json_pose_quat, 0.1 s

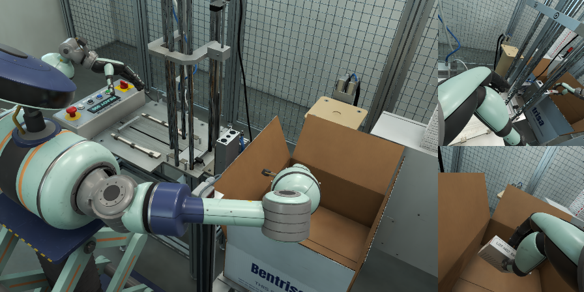R 609 -413 310, 23 18 -96, 97 -3 23, 16, tips 16 31 124, 21 62 125, 4 62 125, -12 59 121. L 464 159 550, -23 -79 -57, -97 17 15, 96, tips 15 12 123, 21 -106 124, 4 -106 125, -12 -107 121. Camera -306 -691 1206, 66 41 -63, 55 -83 3
{"right": {"position": [0.609, -0.413, 0.310], "rotation": [0.018, 0.702, 0.696, 0.148], "gripper": 0.016, "thumb": [0.016, 0.031, 0.124], "index": [0.021, 0.062, 0.125], "middle": [0.004, 0.062, 0.125], "ring": [-0.012, 0.059, 0.121]}, "left": {"position": [0.464, 0.159, 0.550], "rotation": [0.395, 0.595, -0.655, 0.245], "gripper": 0.096, "thumb": [0.015, 0.012, 0.123], "index": [0.021, -0.106, 0.124], "middle": [0.004, -0.106, 0.125], "ring": [-0.012, -0.107, 0.121]}}

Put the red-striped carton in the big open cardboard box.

{"right": {"position": [0.621, -0.420, 0.269], "rotation": [-0.008, 0.726, 0.683, 0.077], "gripper": 0.001, "thumb": [0.015, 0.050, 0.118], "index": [0.020, 0.050, 0.121], "middle": [0.004, 0.056, 0.123], "ring": [-0.013, 0.056, 0.120]}, "left": {"position": [0.465, 0.159, 0.550], "rotation": [0.396, 0.595, -0.655, 0.245], "thumb": [0.016, 0.012, 0.123], "index": [0.021, -0.105, 0.124], "middle": [0.004, -0.107, 0.125]}}
